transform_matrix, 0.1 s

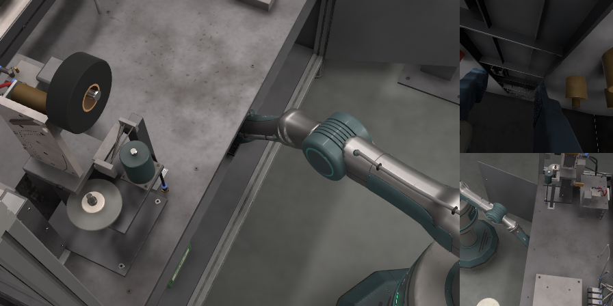R 842 -231 477, 76 2 -64, 0 100 4, 79. Camera 329 428 1968, 22 -39 -89, -90 -43 -3
matrix: -0.645 0.003 0.764 0.842 0.032 0.999 0.023 -0.231 -0.764 0.039 -0.644 0.477; gripper: 0.079

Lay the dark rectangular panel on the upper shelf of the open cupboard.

matrix: -0.640 0.005 0.768 0.849 0.032 0.999 0.020 -0.232 -0.768 0.037 -0.640 0.471; gripper: 0.070
